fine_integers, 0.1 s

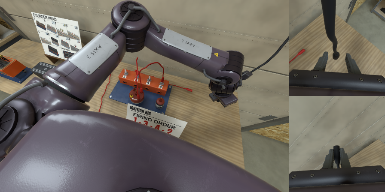R 621 -295 1359, 79 9 -61, -30 -81 -50, 16. L 475 -244 1062, 32 -46 -83, -77 -64 5, 46. Base. Camera 117 21 1517, 44 18 -88, 38 -93 0
62093,-29458,135909,-24405,7257,-11534,1553,47456,-24426,106243,24980,-11526,7331,4560,0,0,0

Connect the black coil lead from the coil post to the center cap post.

62078,-29460,135917,-24411,7258,-11521,0,47716,-24275,106252,25034,-11501,7372,560,-16,-9,-1
